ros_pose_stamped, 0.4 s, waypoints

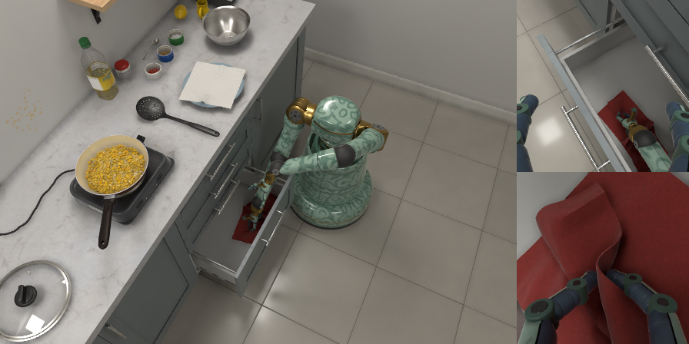R 481 -249 202, 53 -3 -85, -49 -83 -27, 3, tips 0 -7 96, 0 7 97. L 534 -170 685, 49 -34 -80, -57 -82 0, 83, tips 0 48 97, 0 -48 97. Camera 1258 266 2193, -47 -27 -84, -45 89 -3
right_pose: {position: {x: 0.4811, y: -0.2493, z: 0.2020}, orientation: {x: -0.918, y: 0.285, z: -0.269, w: 0.066}}
right_gripper: {position: 0.0033}
right_thumb: {thumb_x: 0.0000, thumb_y: -0.0073, thumb_z: 0.0964}
right_index: {index_x: 0.0000, index_y: 0.0069, index_z: 0.0968}
left_pose: {position: {x: 0.5345, y: -0.1702, z: 0.6854}, orientation: {x: 0.905, y: -0.285, z: 0.301, w: 0.095}}
left_gripper: {position: 0.0832}
left_thumb: {thumb_x: 0.0000, thumb_y: 0.0482, thumb_z: 0.0965}
left_index: {index_x: 0.0000, index_y: -0.0479, index_z: 0.0965}

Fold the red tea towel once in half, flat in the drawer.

right_pose: {position: {x: 0.4801, y: -0.2522, z: 0.2020}, orientation: {x: -0.918, y: 0.285, z: -0.269, w: 0.065}}
right_gripper: {position: 0.0000}
right_thumb: {thumb_x: 0.0000, thumb_y: 0.0007, thumb_z: 0.0960}
right_index: {index_x: 0.0000, index_y: -0.0015, index_z: 0.0965}
left_pose: {position: {x: 0.5344, y: -0.1704, z: 0.6853}, orientation: {x: 0.905, y: -0.285, z: 0.301, w: 0.095}}
left_thumb: {thumb_x: 0.0000, thumb_y: 0.0475, thumb_z: 0.0964}
left_index: {index_x: 0.0000, index_y: -0.0478, index_z: 0.0966}
